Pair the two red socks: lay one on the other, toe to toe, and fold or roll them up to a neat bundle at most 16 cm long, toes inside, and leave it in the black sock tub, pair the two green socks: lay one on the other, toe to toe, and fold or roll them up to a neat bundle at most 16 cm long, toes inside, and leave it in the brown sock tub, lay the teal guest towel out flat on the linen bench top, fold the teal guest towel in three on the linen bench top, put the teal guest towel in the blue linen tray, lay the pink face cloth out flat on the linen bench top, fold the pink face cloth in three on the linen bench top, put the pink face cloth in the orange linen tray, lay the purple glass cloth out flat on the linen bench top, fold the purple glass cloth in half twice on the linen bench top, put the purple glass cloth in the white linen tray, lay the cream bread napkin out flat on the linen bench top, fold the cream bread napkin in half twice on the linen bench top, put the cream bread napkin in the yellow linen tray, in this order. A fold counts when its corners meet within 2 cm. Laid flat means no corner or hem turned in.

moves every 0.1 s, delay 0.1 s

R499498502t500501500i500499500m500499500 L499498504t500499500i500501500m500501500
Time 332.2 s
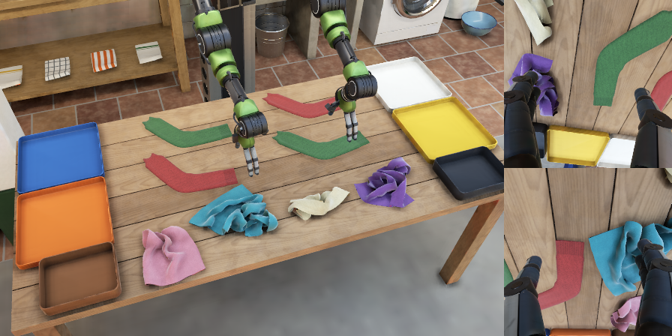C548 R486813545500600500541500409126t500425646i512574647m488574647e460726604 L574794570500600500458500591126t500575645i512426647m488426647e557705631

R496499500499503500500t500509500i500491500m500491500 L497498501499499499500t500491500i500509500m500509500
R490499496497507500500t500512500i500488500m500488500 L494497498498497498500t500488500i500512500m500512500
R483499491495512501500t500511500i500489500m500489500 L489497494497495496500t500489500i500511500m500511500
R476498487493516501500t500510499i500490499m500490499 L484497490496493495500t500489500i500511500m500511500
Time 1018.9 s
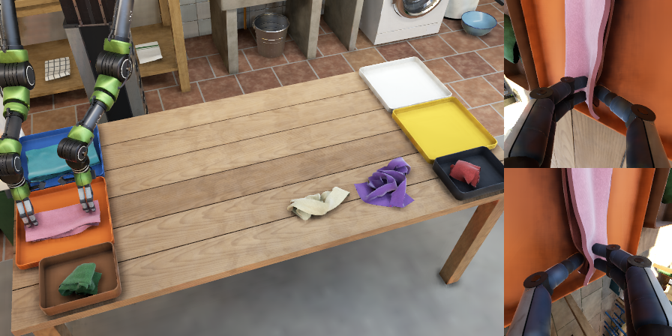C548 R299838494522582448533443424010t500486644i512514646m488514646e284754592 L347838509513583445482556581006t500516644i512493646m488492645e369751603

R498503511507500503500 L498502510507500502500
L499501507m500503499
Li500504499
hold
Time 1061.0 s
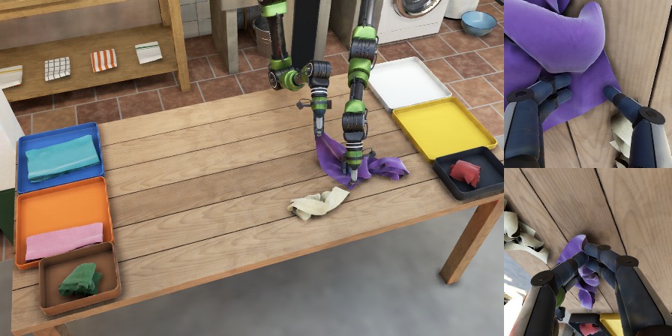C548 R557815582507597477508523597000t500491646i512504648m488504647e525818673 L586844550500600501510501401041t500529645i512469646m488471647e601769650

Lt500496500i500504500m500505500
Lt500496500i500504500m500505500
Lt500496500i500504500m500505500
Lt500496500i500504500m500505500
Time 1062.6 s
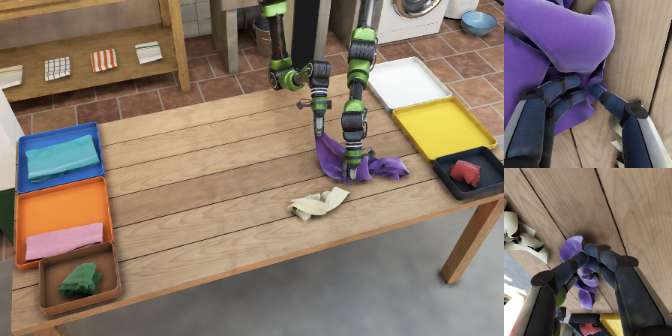C548 R557815582507597477508523597000t500491646i512504648m488504647e525818673 L585845551500600500510501401007t500510645i512482646m488491647e601772651

Lt500495500i500504501m500506500
Lm500501499
Lt500499499i500505500
Li500506500
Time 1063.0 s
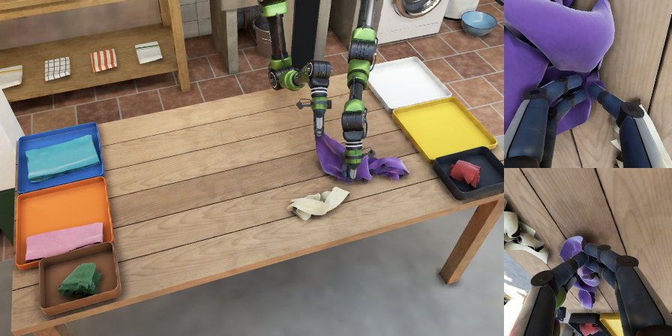C548 R557815582507597477508523597000t500491646i512504648m488504647e525818673 L585844551500600500510500401003t500508647i512484647m488492648e601772651

Lm500502499
Lt500497499i500501500
Lt500494498i500502499m500505498
Lt500491496i500504498m500507497
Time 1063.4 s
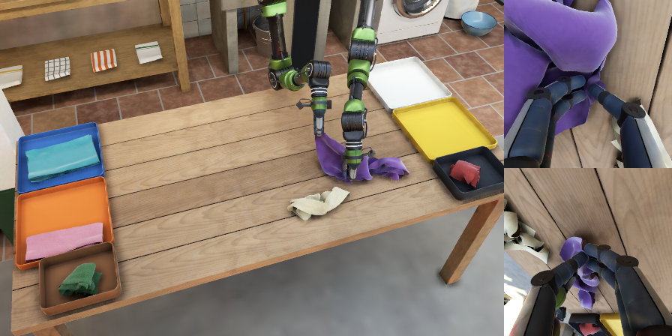C548 R557815582507597477508523597000t500491646i512504648m488504647e525818673 L585844551500600500510500401002t500508646i512488647m488490647e601772651

Lt500491496m500508497
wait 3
L501501503
L501500503
L501499503
L501498503
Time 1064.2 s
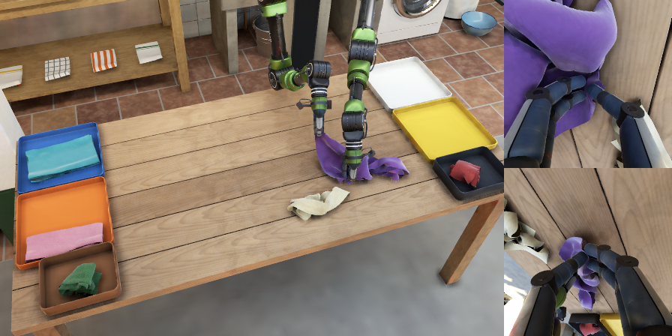C548 R557815582507597477508523597000t500491646i512504648m488504647e525818673 L585844551500600500510500401000t500507646i512488646m488491647e601772652

L501496503
L501494503
L500490504
L500486505
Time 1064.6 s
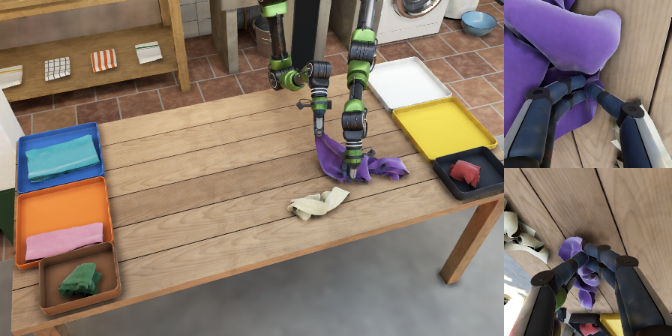C548 R557815582507597477508523597000t500491646i512504648m488504647e525818673 L585844551500600500510500401000t500507646i512488646m488491647e601774652

L499483507
L499480508
L499479508
L499479507
